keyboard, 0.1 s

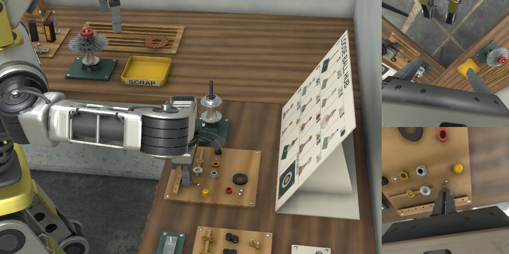R -41 1032 1176, 0 100 0, -16 0 -99, 5. L -222 722 1439, 0 100 0, -37 0 93, 110. Base. Camera 1046, -2 60 80, 100 3 0

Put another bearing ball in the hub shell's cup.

R> r9 w4 e1
